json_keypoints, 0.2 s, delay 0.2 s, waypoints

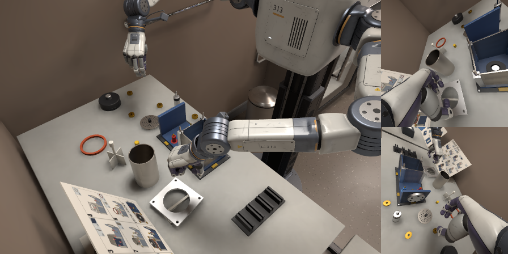R 458 -379 1099, 0 0 -100, 75 66 0, 28, tips 15 25 124, 23 69 125, 6 68 125, -10 41 66, -21 39 59. L 612 34 1004, 0 8 -100, -41 91 8, 18, tips 16 -23 106, 17 -69 108, 6 -43 74, -10 -40 66, -21 -39 59. Base. Camera 907 404 1678, -46 -53 -71, -73 68 -3
{"right": {"points": [458.5, -378.6, 1218.6, 440.5, -394.5, 1098.6, 476.5, -362.5, 1098.7], "thumb": [14.8, 25.4, 123.9], "index": [23.3, 68.8, 125.4], "middle": [6.2, 68.2, 125.4], "ring": [-10.0, 40.6, 66.0], "little": [-21.0, 38.7, 59.4]}, "left": {"points": [611.7, 23.7, 1123.7, 603.7, 51.2, 1005.6, 619.5, 16.4, 1002.7], "thumb": [16.5, -22.9, 106.5], "index": [17.0, -69.2, 107.5], "middle": [6.1, -43.1, 74.4], "ring": [-9.9, -40.0, 65.9], "little": [-21.0, -39.4, 59.3]}, "base": [0.0, 0.0, 0.000]}

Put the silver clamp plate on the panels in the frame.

{"right": {"points": [458.0, -378.1, 1218.3, 439.8, -394.6, 1098.3, 476.6, -362.1, 1098.3], "thumb": [15.3, 24.5, 123.9], "index": [23.3, 68.8, 125.3], "middle": [5.6, 69.1, 125.3], "ring": [-10.0, 40.4, 65.7], "little": [-20.7, 38.7, 59.4]}, "left": {"points": [657.4, 80.3, 1042.0, 655.5, 103.5, 922.8, 659.8, 66.1, 921.4], "thumb": [17.4, -24.3, 106.4], "index": [17.0, -70.0, 107.5], "middle": [6.1, -44.0, 74.4], "ring": [-9.9, -40.0, 66.9], "little": [-21.0, -39.4, 60.3]}, "base": [0.0, 0.7, 0.000]}
